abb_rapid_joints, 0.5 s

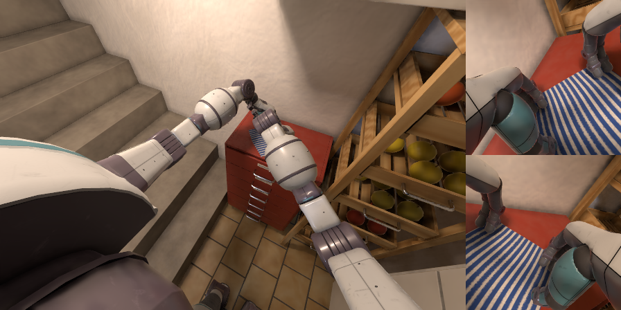R joints 44 -1 -50 81 -11 -101 85, 705 112 162, 7 5 -100, 76 -65 2, 42, tips 21 27 153, 30 89 155, 6 89 154. L joints 50 28 -32 67 66 -67 -35, 808 227 161, -5 -7 -100, -70 72 -2, 58, tips 21 -19 153, 30 -98 155, 6 -98 154. Torso joints 569. Camera 93 36 812, 55 29 -78, 47 -88 0
T_ROB_R: MoveAbsJ [44.2,-1.2,-50.2,81.5,-10.6,-100.8,84.9], vmax, fine, tool0;
T_ROB_R: g_MoveTo 41.9;
T_ROB_R: Set_thumb [21.5,27.0,153.4];
T_ROB_R: Set_index [29.6,89.3,154.6];
T_ROB_R: Set_middle [5.9,89.3,154.4];
T_ROB_L: MoveAbsJ [49.7,28.3,-31.8,66.5,66.0,-66.6,-34.6], vmax, fine, tool0;
T_ROB_L: g_MoveTo 58.4;
T_ROB_L: Set_thumb [21.4,-18.9,153.2];
T_ROB_L: Set_index [30.1,-97.6,154.8];
T_ROB_L: Set_middle [6.0,-97.7,154.2];
Set_torso [568.9];

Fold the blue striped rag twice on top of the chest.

T_ROB_R: MoveAbsJ [43.7,-1.5,-50.2,80.8,-11.4,-101.0,86.2], vmax, fine, tool0;
T_ROB_R: Set_thumb [21.0,27.2,153.1];
T_ROB_R: Set_index [29.6,89.5,154.7];
T_ROB_R: Set_middle [5.9,88.7,154.5];
T_ROB_L: MoveAbsJ [50.4,27.6,-32.0,64.6,66.9,-66.8,-37.4], vmax, fine, tool0;
T_ROB_L: g_MoveTo 41.3;
T_ROB_L: Set_thumb [21.5,-29.0,152.2];
T_ROB_L: Set_index [30.0,-88.7,153.8];
T_ROB_L: Set_middle [6.0,-91.0,154.2];
